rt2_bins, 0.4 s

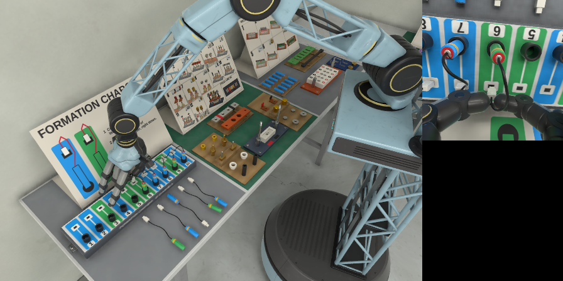R 748 425 63, 9 1 -100, 27 96 3, 4, tips 0 -16 158, 30 110 169, 0 12 160, -30 100 174. Base. Camera 245 956 915, 27 -66 -70, -92 -38 1

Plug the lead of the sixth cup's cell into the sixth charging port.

0 128 128 126 128 128 128 255 128 128 128 128 128 128 128 128 128 128 128 128 128 128 128
